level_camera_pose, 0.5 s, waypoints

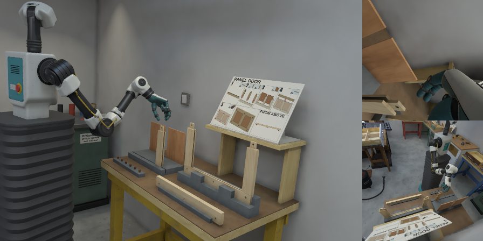R -80 304 1637, 32 86 -39, 78 0 63, 40, tips 15 19 124, 24 74 126, 7 74 126, -10 40 66, -22 39 60. Base. Camera 607, 1 19 98, 100 -8 0
R480576659532586461578500563040t500500500i500500500m500500500r500500500l500500500 B500500500

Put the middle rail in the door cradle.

R481596660531587460578501563040
